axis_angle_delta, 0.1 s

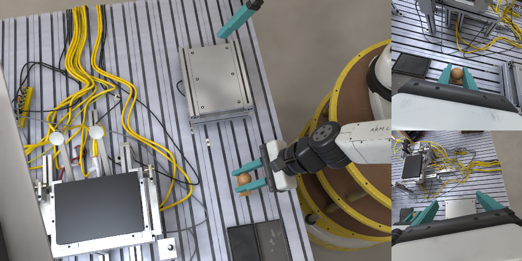R 610 -219 345, 57 8 -82, 14 -99 0, 109. L 595 98 85, 67 0 -75, 0 -100 0, 30. Camera 734 306 1037, -5 -35 -93, -99 16 -1

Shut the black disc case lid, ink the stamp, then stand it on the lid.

left position: 0.4 2.3 1.2; gripper: 2.4
